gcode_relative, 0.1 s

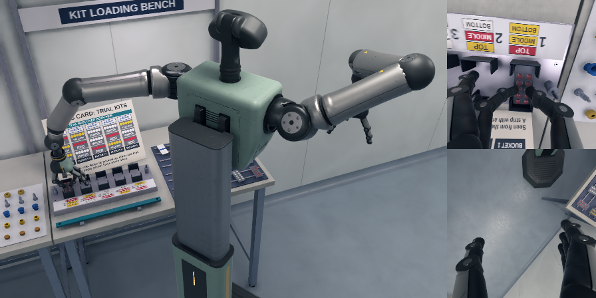R 410 -313 399, 0 0 -100, 0 100 0, 126, tips 0 -75 145, 23 74 147, 0 74 147, -23 74 147. L -172 698 60, 1 -1 -100, -83 56 -2, 11, tips 0 16 144, 23 -78 145, 0 -12 145, -23 -78 145. Base. Camera -956 -644 1312, 67 44 -60, 56 -83 1

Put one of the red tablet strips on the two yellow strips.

T2 G91 G1 X-0.6 Y-0.2 Z0.1 A0.0 B0.0 C0.0 S0.0
